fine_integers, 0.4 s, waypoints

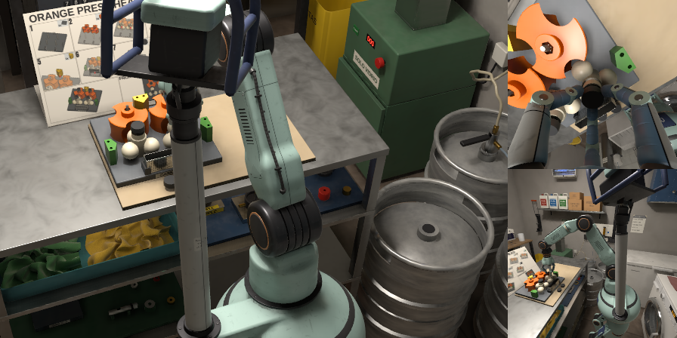R 492 48 122, 0 0 -100, -94 -33 0, 30, tips 0 -23 146, 20 12 146, -20 11 146. Base. Camera -1017 544 1444, 66 -31 -69, -39 -92 4
49196,4807,12247,25597,-18168,23,3022,0,-2325,14596,2037,1165,14609,-1952,1142,14606,0,0,0

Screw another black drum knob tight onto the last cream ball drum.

49205,4795,12283,27415,-15299,23,3982,0,-2919,14604,2525,1417,14636,-2432,1416,14640,-19,-32,3
